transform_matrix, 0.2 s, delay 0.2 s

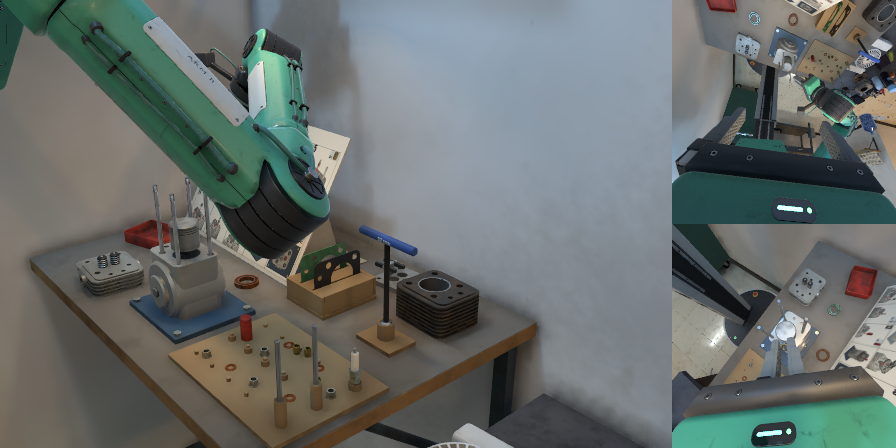R 419 -139 262, -29 49 -82, 86 51 0, 10. L 603 -60 559, -55 -7 -83, -1 -100 9, 110. Base. Camera -347 -987 610, 74 56 -38, 60 -80 -1
right matrix: -0.420 0.858 -0.295 0.419 0.707 0.513 0.487 -0.139 0.570 -0.004 -0.822 0.262; gripper: 0.010
left matrix: 0.834 -0.011 -0.551 0.603 -0.058 -0.996 -0.068 -0.060 -0.548 0.089 -0.831 0.559; gripper: 0.110
base: 0.000 0.000 0.000

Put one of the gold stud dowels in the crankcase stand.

right matrix: -0.421 0.857 -0.297 0.418 0.701 0.515 0.492 -0.138 0.575 -0.001 -0.818 0.253; gripper: 0.008
left matrix: 0.834 -0.011 -0.552 0.603 -0.058 -0.996 -0.068 -0.061 -0.549 0.089 -0.831 0.558
